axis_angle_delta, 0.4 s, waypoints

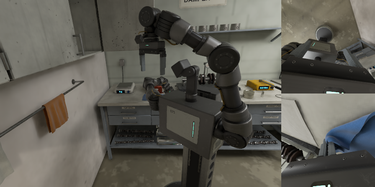R -551 -613 932, -61 -5 -79, 70 -51 -51, 4. L 315 -41 1469, 0 0 -100, 0 -100 0, 110. Camera 764 424 1611, -59 -73 -36, -76 64 -6

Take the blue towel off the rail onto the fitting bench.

right position: -0.2 0.2 0.0; rotation: -0.84 -0.54 -0.04 0.1; gripper: 2.0
left position: 0.0 0.0 0.0
